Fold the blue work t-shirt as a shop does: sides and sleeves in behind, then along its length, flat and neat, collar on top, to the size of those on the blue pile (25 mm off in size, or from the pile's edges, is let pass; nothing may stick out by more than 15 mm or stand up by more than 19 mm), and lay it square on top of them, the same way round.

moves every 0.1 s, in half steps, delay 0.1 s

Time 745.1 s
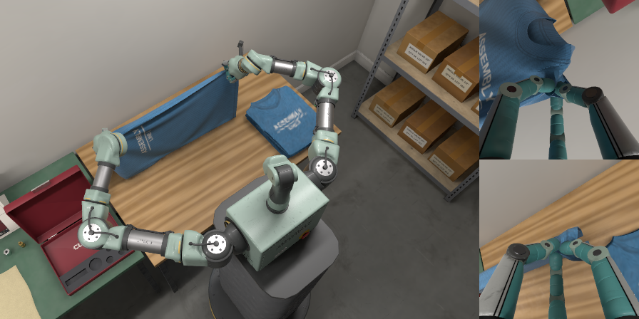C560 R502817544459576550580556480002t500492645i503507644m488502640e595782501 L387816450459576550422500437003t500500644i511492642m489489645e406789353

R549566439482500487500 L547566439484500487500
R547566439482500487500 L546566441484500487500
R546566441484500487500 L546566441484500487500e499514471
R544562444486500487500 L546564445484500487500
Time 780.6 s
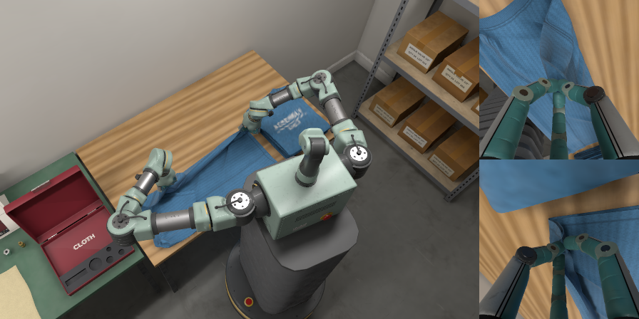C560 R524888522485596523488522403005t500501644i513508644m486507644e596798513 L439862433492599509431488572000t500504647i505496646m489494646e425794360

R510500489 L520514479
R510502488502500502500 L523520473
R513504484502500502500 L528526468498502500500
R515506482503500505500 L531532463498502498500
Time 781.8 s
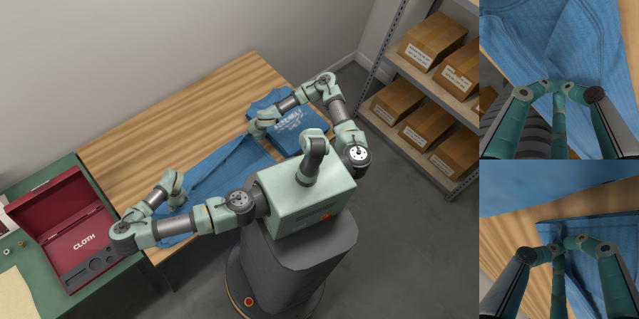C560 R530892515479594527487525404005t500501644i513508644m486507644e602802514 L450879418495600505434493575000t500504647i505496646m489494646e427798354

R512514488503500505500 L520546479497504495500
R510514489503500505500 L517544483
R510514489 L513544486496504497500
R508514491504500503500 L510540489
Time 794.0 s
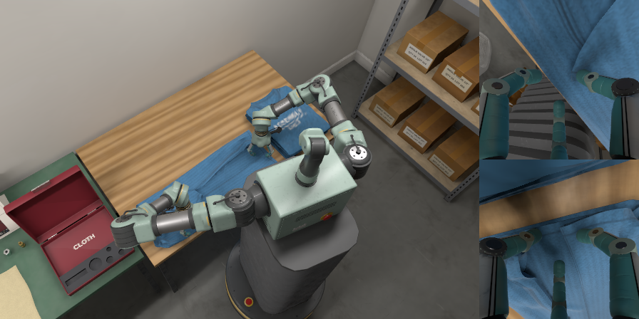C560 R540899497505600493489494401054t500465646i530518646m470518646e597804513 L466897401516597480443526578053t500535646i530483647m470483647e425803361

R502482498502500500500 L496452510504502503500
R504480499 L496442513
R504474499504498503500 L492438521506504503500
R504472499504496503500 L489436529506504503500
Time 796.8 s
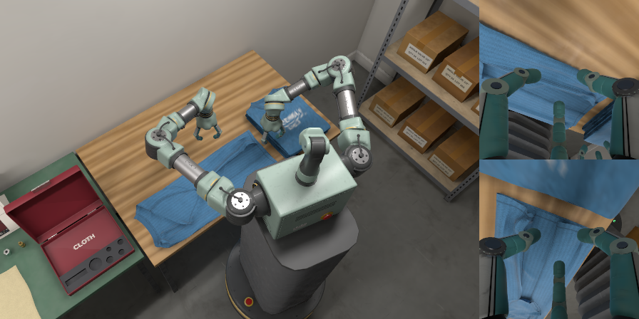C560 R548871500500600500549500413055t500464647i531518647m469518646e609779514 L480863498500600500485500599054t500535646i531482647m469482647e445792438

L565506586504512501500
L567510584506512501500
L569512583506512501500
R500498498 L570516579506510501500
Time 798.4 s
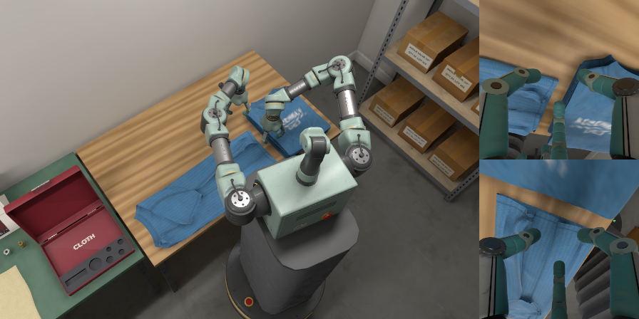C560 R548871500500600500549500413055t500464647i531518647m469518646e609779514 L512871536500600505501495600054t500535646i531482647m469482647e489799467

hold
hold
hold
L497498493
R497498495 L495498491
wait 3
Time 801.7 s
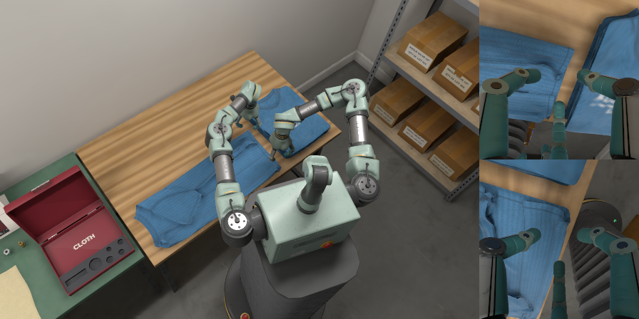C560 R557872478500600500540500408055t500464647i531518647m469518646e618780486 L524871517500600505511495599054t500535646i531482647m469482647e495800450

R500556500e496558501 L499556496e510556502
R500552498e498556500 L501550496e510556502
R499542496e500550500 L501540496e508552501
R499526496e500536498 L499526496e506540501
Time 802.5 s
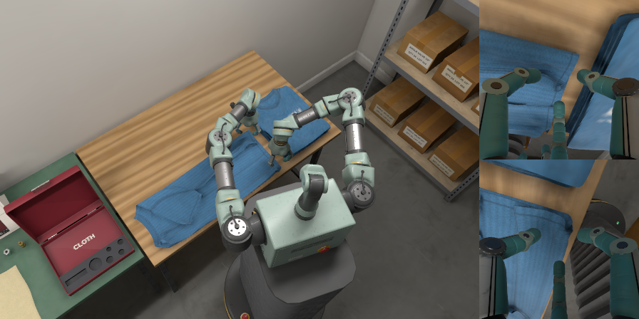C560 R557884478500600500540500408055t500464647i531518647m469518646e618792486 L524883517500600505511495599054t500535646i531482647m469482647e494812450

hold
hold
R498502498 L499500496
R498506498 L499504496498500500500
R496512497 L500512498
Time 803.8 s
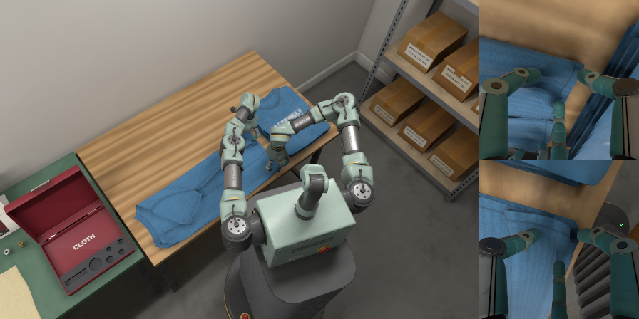C560 R555896478500600500540500408055t500464647i531518647m469518646e615800487 L524896519500600500511500599054t500535646i531482647m469482647e507820451

R498532498 L499530494e581532491
R500522498 L499520492e560524494
R500514498 L500510488e521516497
R500506498500500500500 L498504488e490506498
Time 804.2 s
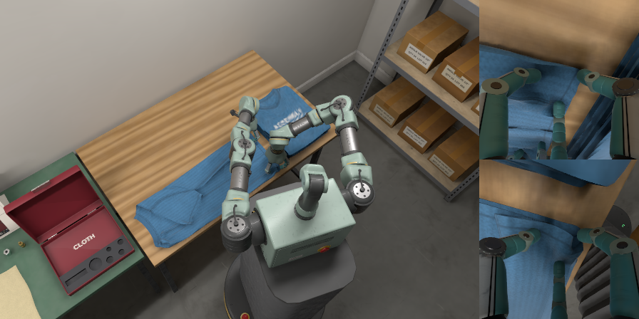C560 R555901479500600500540500408055t500464647i531518647m469518646e614805487 L524901519501600500511500599054t500535646i531482647m470482647e517825450

hold
Rm500500501
hold
Lm499498501
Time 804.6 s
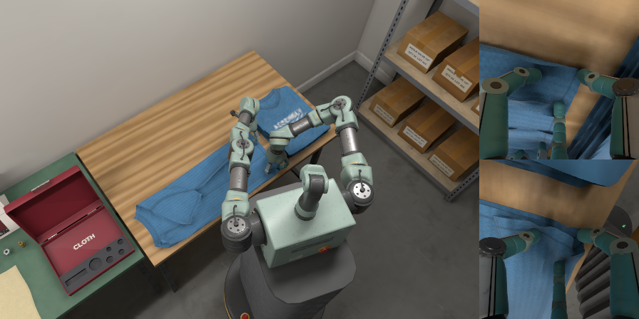C560 R555901479500600500540500408055t500464647i531518647m470518646e614805487 L524901519500600500511500599054t500535646i531483646m470483646e515825450

Li500498501
Rt500505500i496497500m504497500 Lt500496500i496501500m504501500
R501506496 L498504489m504502500
R501508496t500505500i496498500m504497500 L498506489t500496500i496502500m504502500
Rt500506500i496498500m504497500 Lt500496500i496502500m504502500
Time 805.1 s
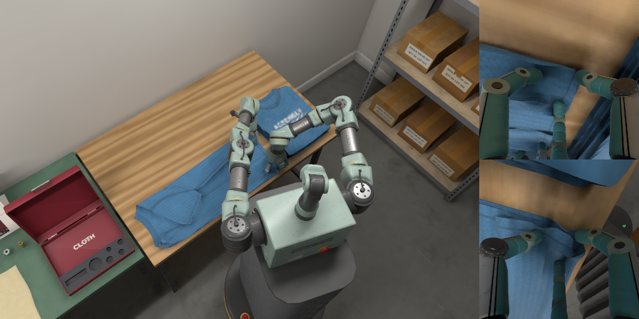C560 R555901479499600500540501409050t500467647i528516647m471517647e614805487 L524901519500600500511500599050t500532646i530484646m471484646e515825450

Ri496498500m504497500 Lt500496500i496502500
Rt500501500i496498500m504497500 Lt500496500i495501500m505501500
Ri496498500m505497500 Lt500496500i495501500m505501500
Ri496498500m500499500 Lt500496500
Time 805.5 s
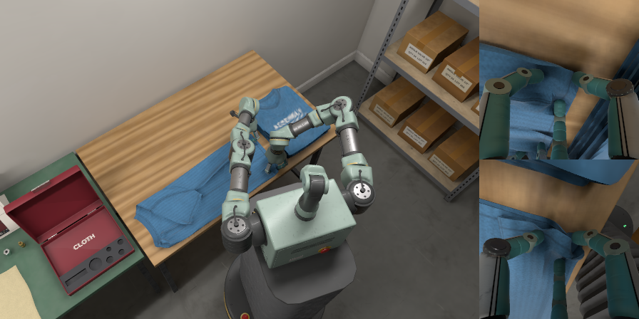C560 R554901478499600501540501409044t500469647i524514647m473516647e614806487 L524901518500600500511500599044t500527646i528485647m472485646e516826450

Ri496498500 Lt500496500i495502500m505501500
Ri496497500 Lt500496500i499499500m505502500
Ri496497500 Lt500496500i500499500
Ri496497500 Lt500496500m501499500
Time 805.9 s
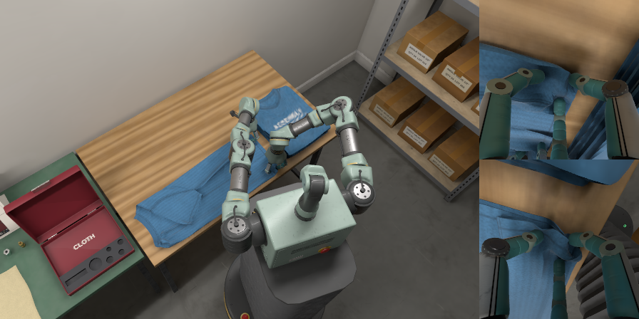C560 R554901478499600500540501409041t500468647i519511647m472516647e614806487 L524901518500600500511500599039t500522646i528485647m474486647e516826450

Ri495498500 Lt500496500
Ri495498500 Lt500496500
Ri495497500 Lt500496500
Ri495497500 Lt500496500
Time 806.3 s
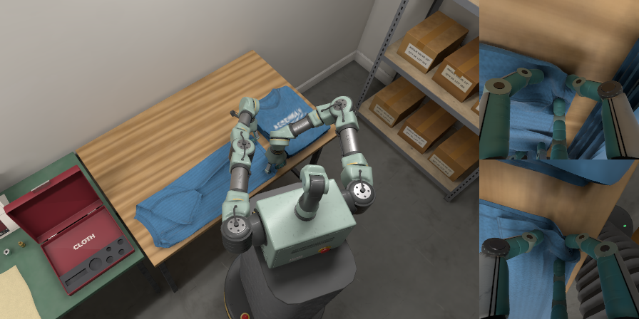C560 R554901478499600500540501409038t500468647i514509647m472516647e614806487 L524901518500600500511500599037t500518646i528485646m474486647e516826450

Ri495497500 Lt500495500
Ri494497499 Lt500495500
Ri494497499 Lt500495500
Ri494497499 Lt500495500
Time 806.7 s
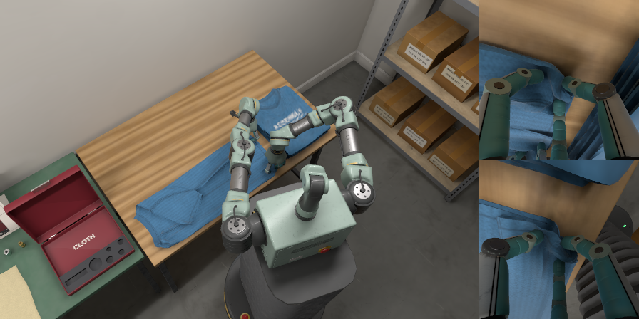C560 R554901478499600500541501409034t500468647i510506647m472516647e614806487 L524901518500600500511500599033t500512647i528485646m474486647e516826450

Ri495497500 Lt500495500
Ri495497500 Lt500495500
Ri494496499 Lt500494500
Rt500502500i497498499 Lt500494499
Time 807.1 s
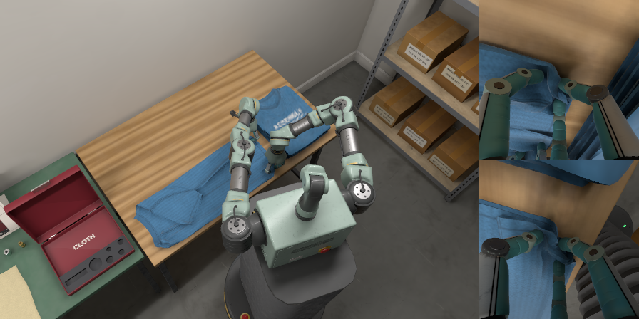C560 R555901478499600500541501409031t500468647i505504648m472516647e614806487 L524901518500600500511500599030t500507647i528485646m474485647e516826450

Rt500513496i485491490m515492495 Lt500494499
Rt500524490i475485477m528484486 Lt500490494i486507496m514507495
Rt500530485i470482468m535480478 Lt500481487i473515488m527515487
Rt500522489i477487477m527485483 Lt500476480i465520478m535520477
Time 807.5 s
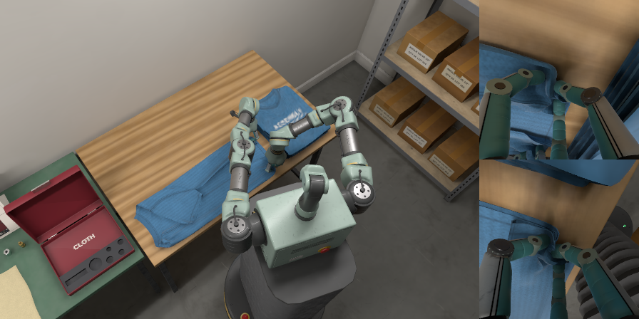C560 R555902478499600500540501409017t500478644i494497641m481510643e614806487 L524901518500600500511500599023t500501646i526485646m476486646e516826450

Lt500480484i473515482m528517481
Lt500481486i476514484m526517482
Rt500520490i477487477m526487483
hold
Rt500521489 Lt500480485
Ri477487476m527486482
Li475515483m526517481
hold
Lm527518481
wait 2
R500500498 L499498492t500480484
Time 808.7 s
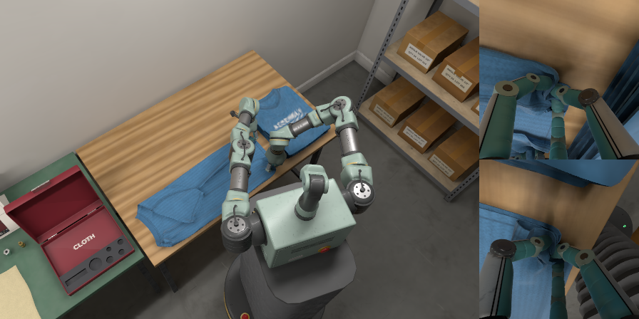C560 R555902479499600500540501409015t500481643i493495641m483508643e614806487 L524902519500600500511500599012t500495643i516490643m485489644e516826450

R500496498 L499496492
L499494492
Rt500521489
R501498496 L497496491
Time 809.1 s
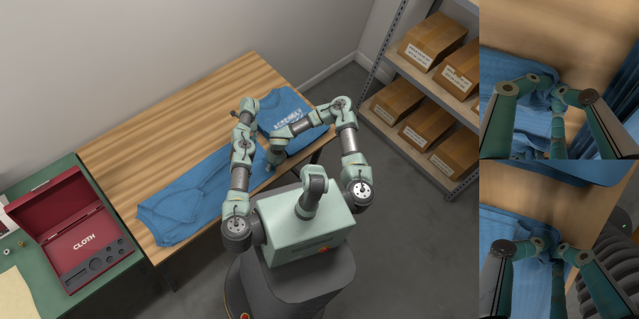C560 R555902479500600500540500409015t500481643i493495641m483508643e614806487 L524902519500600500511500599012t500495643i516490643m485489644e517826450

hold
Lm527518480
hold
Rt500521488
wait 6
R500496498 L497494491
R500494498 L499492494
R500486498 L499484494502500500500e487498504
R500480498 L501478494e461488502
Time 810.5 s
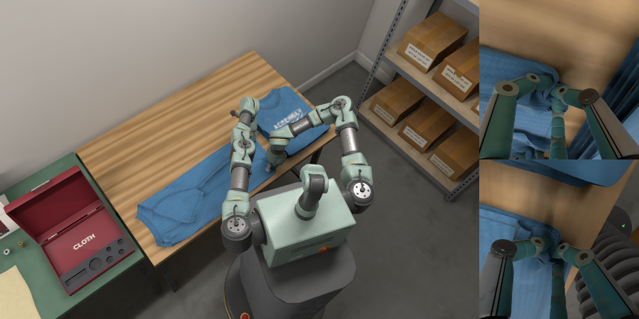C560 R555901478500600500540500409015t500481643i493495641m483508643e614805487 L524901519500600500511500599012t500495643i516490643m485489644e517826450

R502470500 L501468492504500499500e436482508
R502464500 L501460492e443476503
R504454501 L503452492504500499500e457472503
R506446501 L505446495506500499500
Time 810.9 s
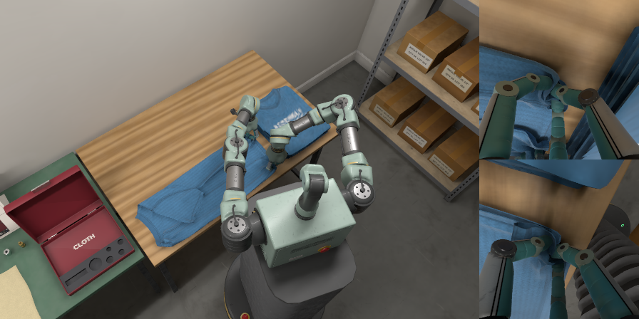C560 R555898479500600500540500408015t500481643i493495641m483508643e615803487 L524898519500600501511499599012t500495643i516490643m485489644e508823451

R508440503 L509438497506500499500
R509432506 L508432501509500497500
R511430506 L510428504509500497500
R513426506 L510428504509500497500
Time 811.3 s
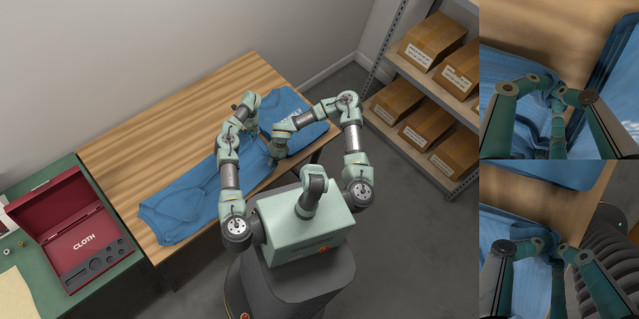C560 R556889480500600500540500409015t500481643i493495641m483508643e618796487 L525889520501600505511495599012t500495643i516490643m485489644e501817451

R513428508 L512426504509500497500
R513428508 L513426504509500497500
R516428511 L517428507509500497500
R516428511e525450486 L519428509509500497500
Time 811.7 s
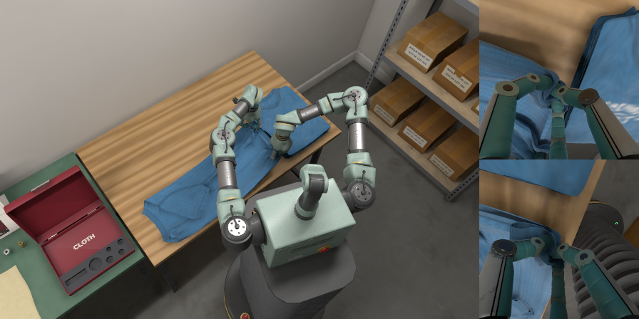C560 R559877481500600500540500408015t500482643i492495641m483508643e622788485 L527877521502599510511490599012t500495643i516490643m485489644e498809451

R520430513 L520430512511500498500
R522432514 L520430512511500498500
R524432516 L522430514511500498500
R525430518 L524430514511500498500
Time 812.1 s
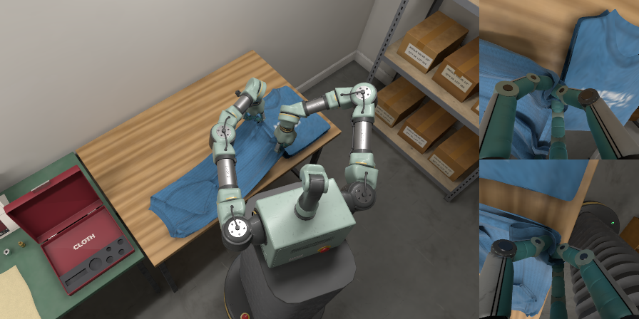C560 R562866484500600500540500409015t500482643i492495641m483508643e627780483 L531866524503599515511484598012t500495643i516490643m485489644e498803451

R525432518 L526432514512500498500
R525432518 L524434514512500498500
R525434518m527486482 L524434516512500498500
R523434518 L522434516511500498500
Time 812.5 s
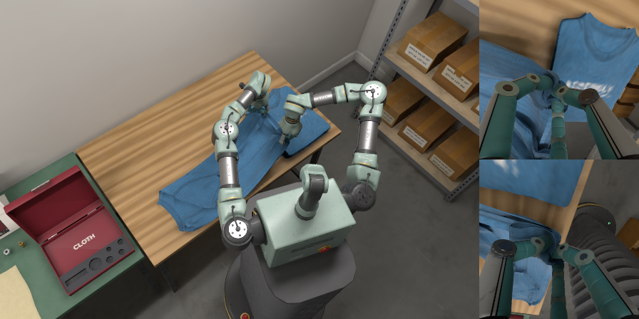C560 R566855488500600500540500408015t500482643i492495641m483508643e633774480 L535855527504598522510478597012t500495643i515490643m485489644e500797451

R524434516 L522432514511500498500
R524434514 L522434512511500498500
R522434514 L520434512512500498500t500479484
R522436514 L520436512512500498500
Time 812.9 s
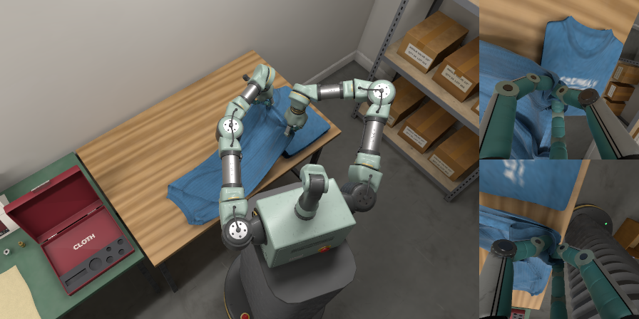C560 R570844491500600500540500409015t500482643i492495641m483508643e637769476 L539844531505596527510472596012t500495643i515490643m485489644e505792451

R520438513 L518438511512500498500
R518440513t500521489 L519440509511500498500i474516482
R516444513 L517444509511500498500
R514448511 L515450507509500497500
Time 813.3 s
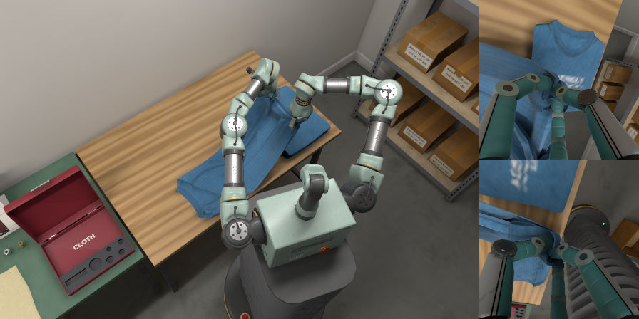C560 R574834494500600500540500409015t500482643i492495640m483508643e640764473 L543834534506594533510466594012t500494643i515490643m485489644e508787450

R513456508t500521488m528486481 L511456506509500497500
R509462506 L510462504
R508468503 L508468501506500499500m528519479
R506474503 L506476499
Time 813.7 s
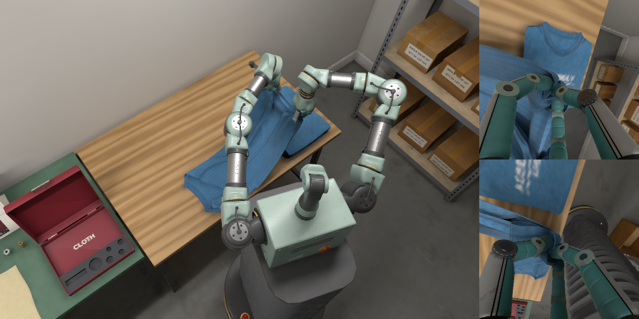C560 R576827496500600500540500408014t500482644i492495641m484508643e642761471 L545827536508592538509462592012t500494643i515490643m485489644e512783450

R506480501 L503482496504500499500
L501488496
R500492498 L499492496
hold
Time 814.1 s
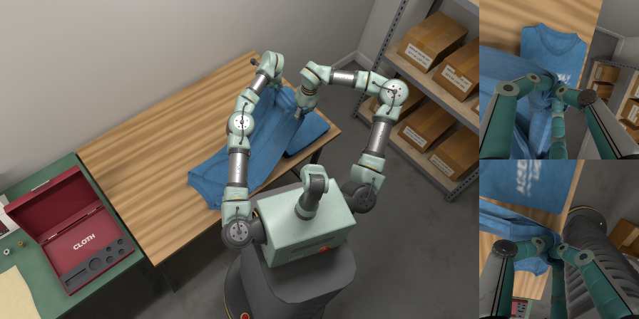C560 R577824497500600500540500409014t500482644i492495641m484508643e642759470 L546824537508592539509460591012t500495643i515490643m485489644e513782449

hold
hold
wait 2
L497498491
hold
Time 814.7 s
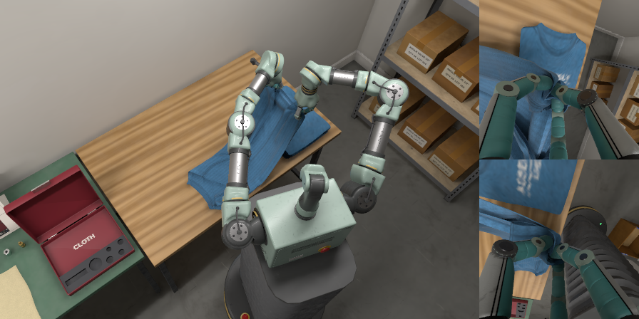C560 R577823497500600500540500408014t500482644i492495641m484508643e642759469 L546823537508592539509460591012t500495643i515490643m485489644e514782449

hold
hold
R497498495 L495498491
R495498493 L492498488
R488498488 L487498484498500500500
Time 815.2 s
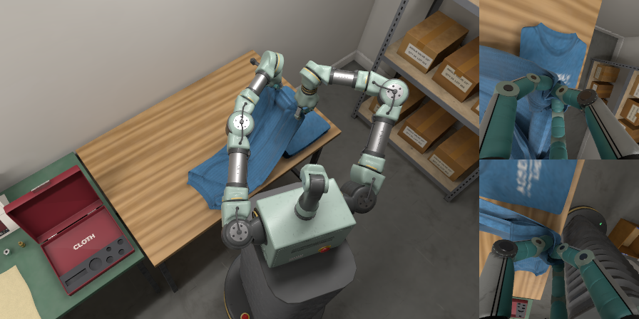C560 R577823497500600500540500408014t500482644i492495641m484508643e642759469 L546823537508592539509460591012t500495643i515490643m485489644e513782449

R483498483 L479498480496500499500
R474498475 L474498473494500501500
R468498470 L468498470492500501500
R461500465e469492505 L462500463492500501500
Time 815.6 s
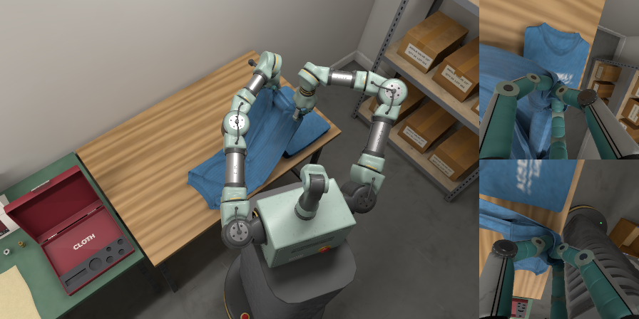C560 R576824495500600500540500408014t500482644i492495641m484508643e641759470 L544824535508592538509461592012t500495643i515490643m485489644e508781449

R458502461 L456504460490500498500
R451506455 L449506455488500498500
R445508450 L443508450486500498500
R442512448 L442512448486500500500
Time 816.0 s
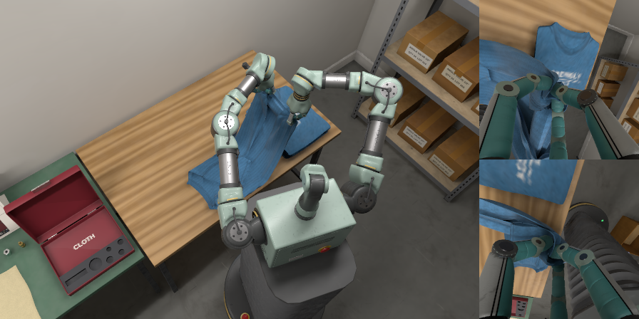C560 R569824489500600500540500408014t500482644i492495641m484508643e636757470 L537824529508594533509466594012t500495643i515490643m485489644e499780448

R442512448 L440514447486502500500
R442516448 L442516448488502498500
R443516450 L442516450488502498500e434520485
R445520450 L443518450490500496500e432522483
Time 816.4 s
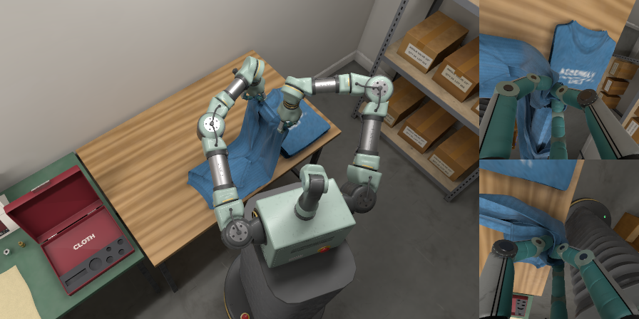C560 R559827481500600500540500408014t500482644i492495641m484508643e628757472 L528827521509596526509473596012t500495643i515490643m485489644e487780445

R447520453 L445520452492500497500
R449524455500500500500 L447524453495500495500
R451528455500500498500 L449530455
R450534457503500496500 L450536457494500497500
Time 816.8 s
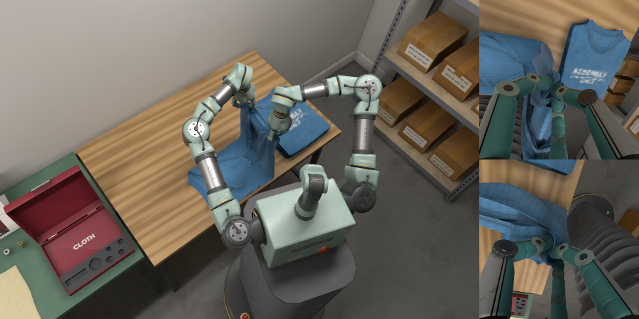C560 R550831474500600500540500408014t500482644i492495641m484508643e619758474 L519830513511597522509477597012t500495643i515490643m485489644e475783441

R452540458 L452540458494502497500
R452544460505500497500 L452544460495502495500
R454548460505500497500 L454548460
R456552460505500495500 L454550460497500495500
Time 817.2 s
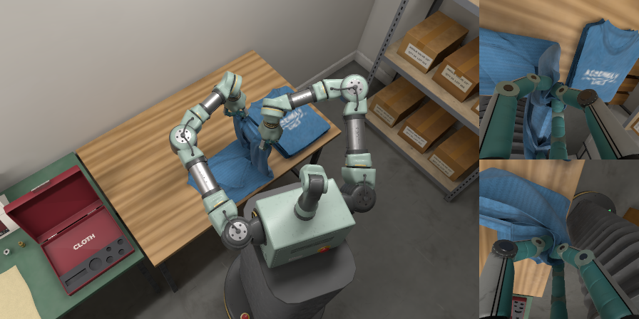C560 R542837467502600502540500408014t500482644i492495641m484508643e608760475 L511837506513597519509480597012t500495643i515490643m485489644e464787436

R458554461505500493500 L456554460
R460556463505500493500 L456554462496500497500
R460556463505500493500 L460556463498500498500
R459556465505500495500 L459556465498500498500
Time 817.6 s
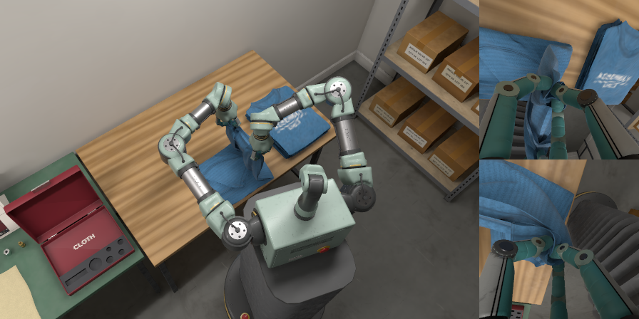C560 R535846461506600504540502409014t500482644i492495641m484508643e595764475 L503846500515597517509481598012t500495643i515490643m485489644e455794431

R461556465505500495500 L461556465499500496500
R461556465505500495500 L461554465
R463554465505500495500 L463554465
R463554465505500497500 L465554466500500498500
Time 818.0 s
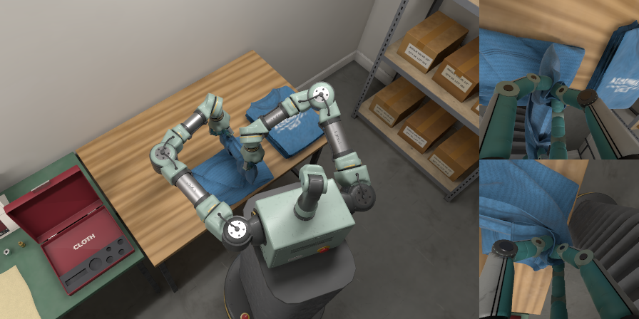C560 R528856455510599507541503409014t500482644i492495641m484508643e583769473 L496856494518597517509482598012t500495643i515490643m485489644e448800425

R465554466505500497500 L465554468500500498500
R467554468505500497500 L465554468501500496500
R467556468505500495500 L465554468501500496500
R467556468 L467556468503500496500
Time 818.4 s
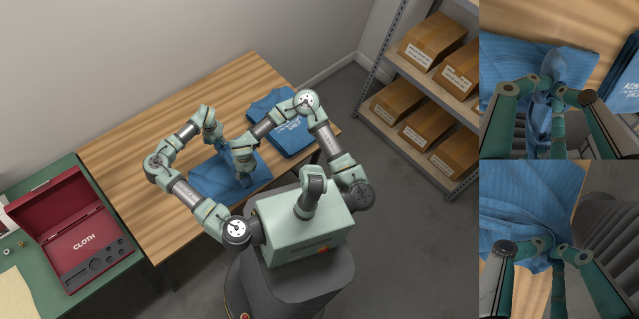C560 R522865450513599510541504409014t500482644i492495641m484508643e571775470 L490865489519597517509481598012t500495643i515490643m485489644e442806419

R467558468505498497500 L466556470503500496500
R468558470505500497500 L468556470503500496500
R468558470505500497500 L468558470503500494500
R470558473503500496500 L470558471503500494500t500479483
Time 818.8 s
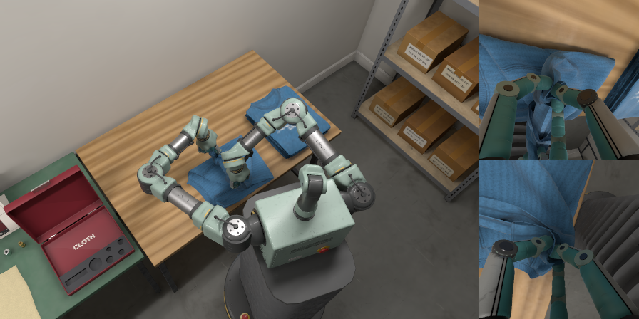C560 R516875445515598512541505409014t500482644i492495641m484508643e561783466 L484875484521596518508480598012t500495643i515490643m485489644e437813412

R470556473503500496500e455566478 L470556473503500494500
R474552475505500497500e464572484 L474552475
R477548478505500497500e470578487 L477548478503500496500
R483540483e476568488 L483542483503500496500
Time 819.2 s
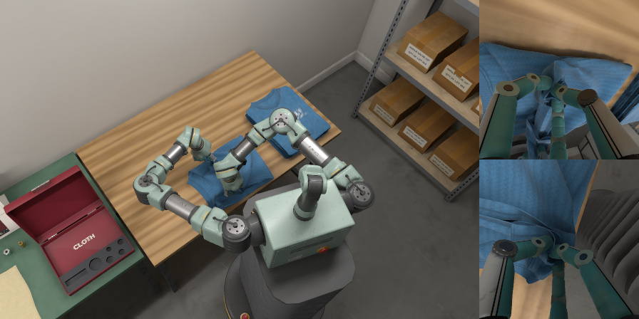C560 R511884441518597514541505409014t500482644i492495641m484508643e553792462 L479884480524595519508478597012t500495643i515490643m485489644e434819406

R485536483502500498500e482562489 L484534485503500496500
R488528486e487554492 L488528488
R492522488502500498500e489544492 L490522488502500498500
R495514493e495534495 L493514491
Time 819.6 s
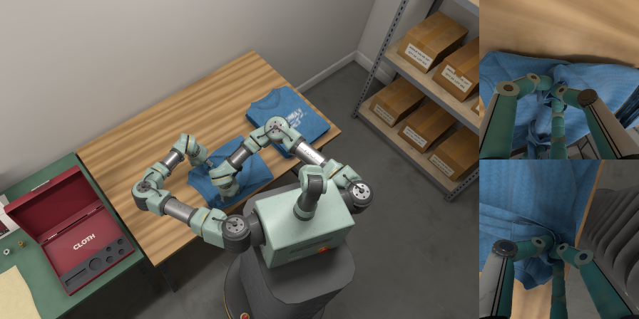C560 R507892438520597515541506409014t500482644i492495641m484508643e550803460 L476892477526594521507477597012t500495643i515490643m485489644e432823402

R499510496e496526497 L497508493e501510496
Re500518500 Le502506500
hold
R502498498
